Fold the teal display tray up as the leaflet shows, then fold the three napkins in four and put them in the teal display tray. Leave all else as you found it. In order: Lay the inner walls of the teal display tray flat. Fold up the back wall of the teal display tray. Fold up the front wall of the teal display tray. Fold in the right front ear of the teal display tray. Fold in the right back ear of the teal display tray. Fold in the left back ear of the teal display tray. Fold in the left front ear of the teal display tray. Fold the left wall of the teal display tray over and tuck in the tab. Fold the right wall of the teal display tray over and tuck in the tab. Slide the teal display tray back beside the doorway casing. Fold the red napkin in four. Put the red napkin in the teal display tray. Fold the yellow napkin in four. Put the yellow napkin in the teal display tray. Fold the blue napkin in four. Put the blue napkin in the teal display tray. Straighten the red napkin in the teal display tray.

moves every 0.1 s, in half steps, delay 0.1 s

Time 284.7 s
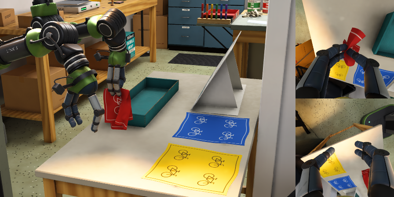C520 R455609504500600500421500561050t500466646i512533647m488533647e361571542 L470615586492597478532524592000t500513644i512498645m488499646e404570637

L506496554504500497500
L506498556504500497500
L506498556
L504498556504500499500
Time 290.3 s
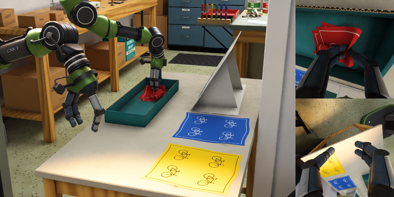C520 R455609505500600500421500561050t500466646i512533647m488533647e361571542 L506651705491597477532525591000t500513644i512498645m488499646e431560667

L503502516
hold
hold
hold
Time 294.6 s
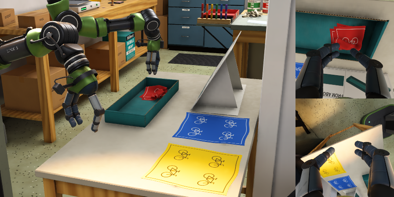C520 R455609505500600500421500561050t500466646i512533647m488533647e361571542 L504628699497600492533509594026t500522646i512479646m488479647e418567658

L494504499
L491510498502500500500
L485522497
L481530495504500499500
L477538496504500497500
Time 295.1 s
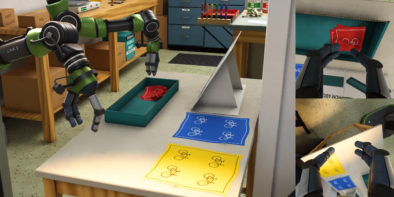C520 R455609505500600500421500561050t500466646i512533647m488533647e361571542 L503630699497600493533508594026t500522646i512479646m488479647e417567657

L477538496506500497500
L475538497
L477538494506500497500
L477538496
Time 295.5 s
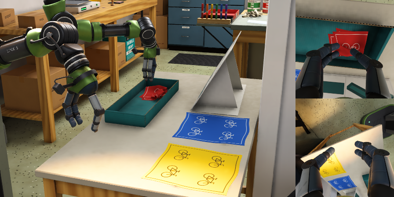C520 R455609505500600500421500561050t500466646i512533647m488533647e361571542 L499637698498600495533505594026t500522646i512479646m488479647e413568656

L477538496506500497500
L479538496
L483538495504500499500
L493540495
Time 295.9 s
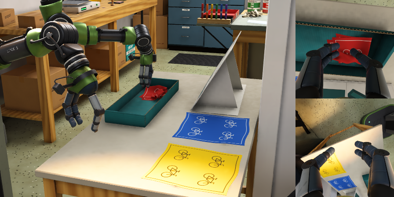C520 R455609505500600500421500561050t500466646i512533647m488533647e361571542 L495644698499600498533502594026t500522646i512479646m488479647e410569655

L501540496
L504534497
L506524497
L504512497
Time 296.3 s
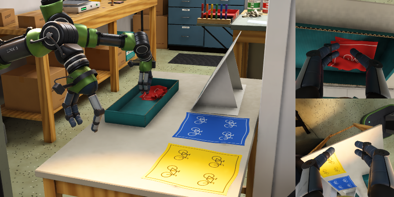C520 R455609505500600500421500561050t500466646i512533647m488533647e361571542 L495651697499600499533502594026t500522646i512479646m488479647e412569655

L507504497
L511500496
L515498493
L519498492
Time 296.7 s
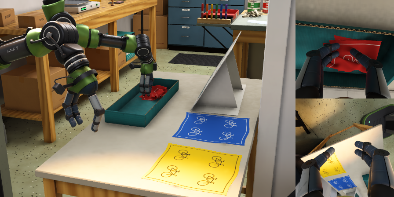C520 R455609505500600500421500561050t500466646i512533647m488533647e361571542 L497652697499600499533502594026t500522646i512479646m488479647e413568655

L521498492
L521498492
L521498492
L521496492
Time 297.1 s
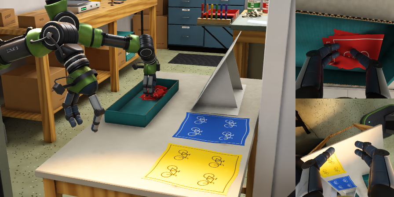C520 R455609505500600500421500561050t500466646i512533647m488533647e361571542 L501652695499600499533501594026t500522646i512479646m488479647e418567656

L519498492
L519496492
L521498494
L521498494
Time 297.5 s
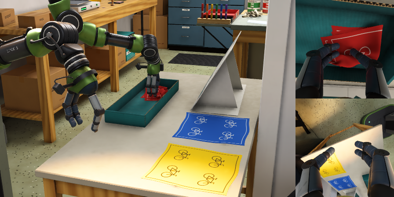C520 R455609505500600500421500561050t500466646i512533647m488533647e361571542 L504652694499600499533502594026t500522646i512479646m488479647e420566656

L521498492
L521496492
L519496490
L519496490
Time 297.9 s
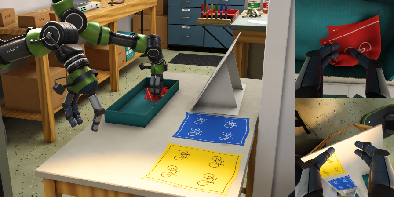C520 R455609505500600500421500561050t500466646i512533647m488533647e361571542 L508652693499600499533502594026t500522646i512479646m488479647e424565657

L519496490
L519498490
L521496492
L517496493
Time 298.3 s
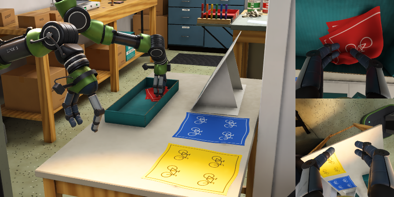C520 R455609505500600500421500561050t500466646i512533647m488533647e361571542 L512652691499600499533501594026t500522646i512479646m488479647e429563657

L511496496
L506498497
hold
hold
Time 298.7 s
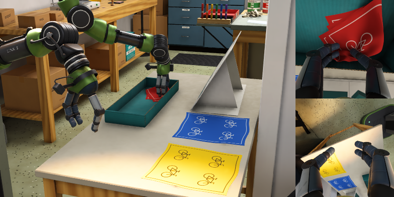C520 R455609505500600500421500561050t500466646i512533647m488533647e361571542 L514652691499600499533502594026t500522646i512479646m488479647e431562657

hold
hold
L498490500
L498480500
L498464500
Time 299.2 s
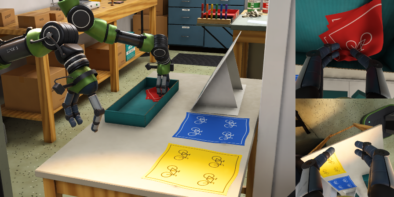C520 R455609505500600500421500561050t500466646i512533647m488533647e361571542 L515651691499600499533502594026t500522646i512479646m488479647e431562657

L500454500
L498446500
L496444503
L494446511498500500500
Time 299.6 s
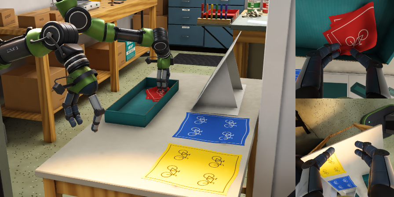C520 R455609505500600500421500561050t500466646i512533647m488533647e361571542 L515644691499600499533501594026t500522646i512479646m488479647e428563657

L493448520
L492450522496500501500
L490450522
L490450524496500503500
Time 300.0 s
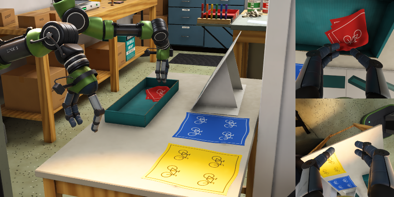C520 R455609505500600500421500561050t500466646i512533647m488533647e361571542 L514634694499600497533503594026t500522646i512479646m488479647e425564657

L490452522
L493458518496500501500
L496468513
hold
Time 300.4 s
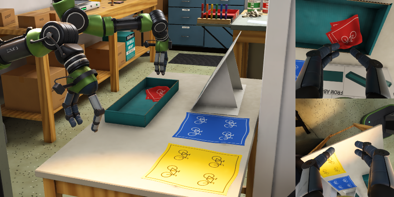C520 R455609505500600500421500561050t500466646i512533647m488533647e361571542 L513627698499600495533505594026t500522646i512479646m488479647e425564658

hold
hold
hold
L496502503500496500500t500502500i500498500m500498500
L498508509502492500500
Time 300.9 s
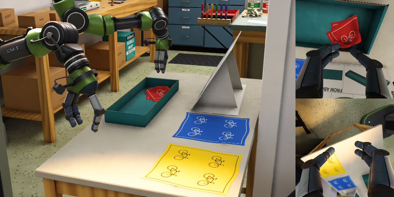C520 R455609505500600500421500561050t500466646i512533647m488533647e361571542 L513626698499600495533505594026t500522646i512479646m488479647e425564659

L499520516502486500500
L500528520504482499500
L500534524504478499500
L500536524504476499500
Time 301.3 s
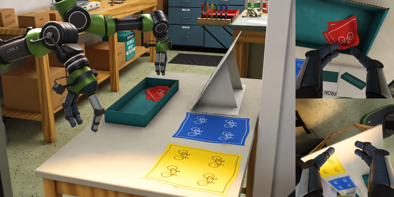C520 R455609505500600500421500561050t500466646i512533647m488533647e361571542 L513631701499600496523504597029t500524646i512477646m488477647e427563660

L498538525504476499500
L496538523504476499500
L498536523504476499500
L498536523504476499500
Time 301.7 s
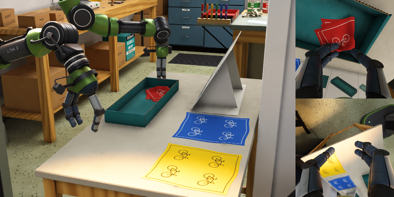C520 R455609505500600500421500561050t500466646i512533647m488533647e361571542 L513637705500600498511502599029t500524646i512477646m488477647e431562661

L498538521504480499500
L497538519504482499500
L498540511
L497542505
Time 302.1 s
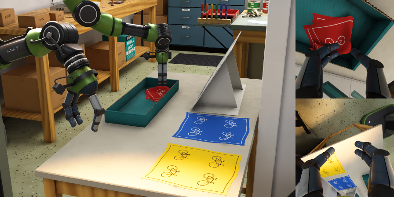C520 R455609505500600500421500561050t500466646i512533647m488533647e361571542 L513644709500600500499500600029t500524646i512477646m488477647e436559664

L498544500
L498542498
L500534498
L497526496
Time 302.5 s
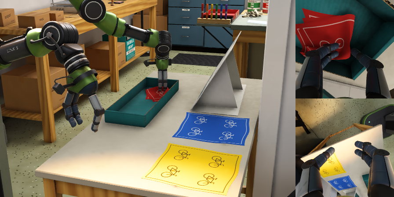C520 R455609505500600500421500561050t500466646i512533647m488533647e361571542 L513652709500600500497500600029t500524646i512477646m488477647e441555666

hold
hold
hold
L496504501
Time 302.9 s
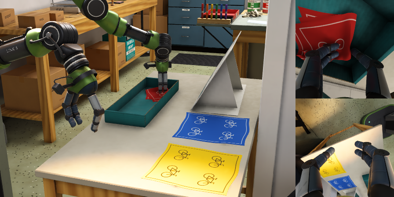C520 R455609505500600500421500561050t500466646i512533647m488533647e361571542 L513654709500600500498500600029t500524646i512478646m488478646e444553667

Li500498501m500498501
hold
Lt500496500i500502501m500503501
Lt500495500i500504501
Lt500495500m500504500
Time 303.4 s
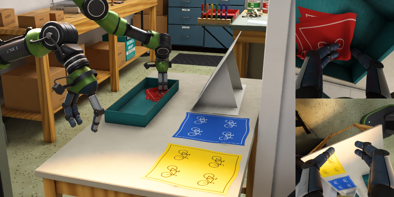C520 R455609505500600500421500561050t500466646i512533647m488533647e361571542 L513653709500600500498500600027t500522646i512478646m488478646e444553667

L496504501t500495500i500505500m500505500
Lt500495500i500506500m500505500
Lt500495500
Lt500495500i500505500m500505500
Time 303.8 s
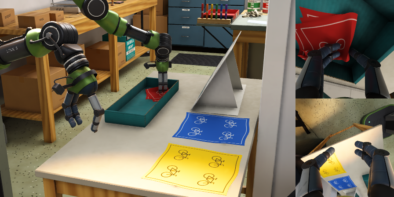C520 R455609504500600500421500561050t500466646i512533647m488533647e361571542 L513653709500600500498500600018t500517646i512482647m488482646e444553667

Lt500495500i500505500
Lt500495500i500505500m500505500
Lt500494500i500505500m500505500
Lt500494500i500505500m500505500
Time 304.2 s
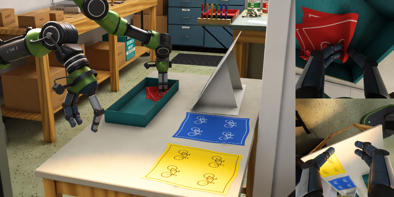C520 R455609504500600500421500561050t500466646i512533647m488533647e361571542 L513653709500600500498500600008t500511646i512487647m488485646e444553667

Lt500494499i500505500m500505500
Lt500493499i500505500m500505500
Lt500497499i500506500m500501500
Li500506500
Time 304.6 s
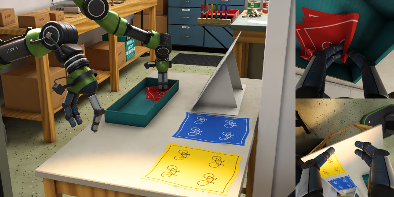C520 R455609505500600500421500561050t500466646i512533647m488533647e361571542 L513653709500600500498500600002t500509647i512490647m488488647e444553667

Lt500496498i500502499m500501499
Lt500492497i500503498m500504499
Lt500489495i500505497m500506498
Lt500488495i500506497m500507498
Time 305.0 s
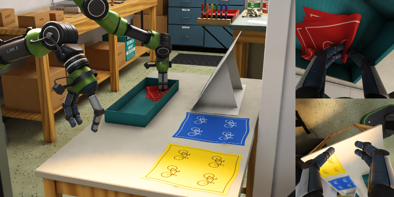C520 R455609505500600500421500561050t500466646i512533647m488533647e361571542 L513653709500600500497500600000t500508646i512492646m488488646e444553667

hold
Li500506498
hold
Lt500490496
hold
L495502497
L495498495
